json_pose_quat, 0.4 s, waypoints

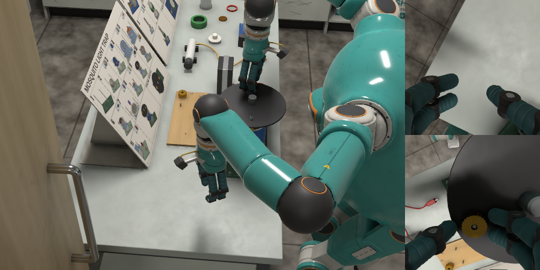R 342 18 216, 0 0 -100, 11 99 0, 33, tips 0 -25 145, 12 25 147, -12 24 146. L 352 349 151, 0 0 -100, 68 -74 0, 30, tips 0 24 145, 12 -23 146, -12 -23 146. Base. Camera 102 1163 1140, 23 -68 -69, -95 -32 1
{"right": {"position": [0.342, 0.018, 0.216], "rotation": [0.001, 0.055, 0.998, 0.001], "gripper": 0.033, "thumb": [0.000, -0.025, 0.145], "index": [0.012, 0.025, 0.147], "middle": [-0.012, 0.024, 0.146]}, "left": {"position": [0.352, 0.349, 0.151], "rotation": [0.001, -0.932, -0.362, 0.000], "gripper": 0.030, "thumb": [0.000, 0.024, 0.145], "index": [0.012, -0.023, 0.146], "middle": [-0.012, -0.023, 0.146]}, "base": [0.000, 0.000, 0.000]}

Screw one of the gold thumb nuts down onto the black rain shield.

{"right": {"position": [0.341, 0.020, 0.216], "rotation": [0.000, -0.411, 0.912, 0.001], "thumb": [0.000, -0.026, 0.145]}, "left": {"position": [0.352, 0.348, 0.152], "rotation": [0.000, -0.932, -0.362, 0.001], "gripper": 0.029}}
